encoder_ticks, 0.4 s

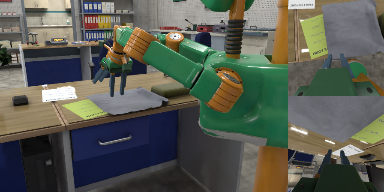R joints 113 21 -122 51 -92 55 52, 616 -232 215, 66 -21 -73, 30 95 0, 28. L joints 118 3 -103 65 117 -71 14, 444 -54 220, 24 -28 -93, -72 -69 2, 28. Torso joints 580. Camera 67 771 476, 30 -91 -29, -95 -31 -1
3329,2290,658,2628,1003,2674,2635,28,3396,2085,871,2787,3374,1241,2202,28,580

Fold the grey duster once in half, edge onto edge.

3315,2266,655,2612,982,2647,2665,28,3393,2078,863,2756,3364,1226,2190,28,580
